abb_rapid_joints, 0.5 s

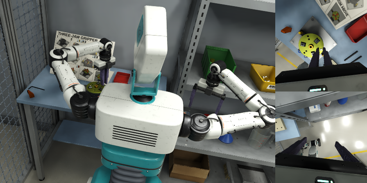R joints 107 72 -83 121 -73 107 -109, 349 -320 182, 0 0 -100, -34 -94 0, 128. L joints 105 44 -102 83 -79 90 -85, 528 268 111, 0 0 -100, 83 -56 0, 16. Torso joints 346. Base. Camera -704 -26 969, 81 5 -58, 15 -98 12
T_ROB_R: MoveAbsJ [107.3,72.3,-82.9,120.7,-72.7,107.4,-108.9], vmax, fine, tool0;
T_ROB_R: g_MoveTo 128.0;
T_ROB_L: MoveAbsJ [104.9,43.5,-102.0,83.2,-78.9,89.6,-85.3], vmax, fine, tool0;
T_ROB_L: g_MoveTo 16.3;
Set_torso [345.7];
Set_base [0.0,0.0,0.0];

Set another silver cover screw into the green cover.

T_ROB_L: MoveAbsJ [105.9,38.3,-101.8,91.5,-77.6,87.7,-44.7], vmax, fine, tool0;
T_ROB_L: g_MoveTo 29.3;
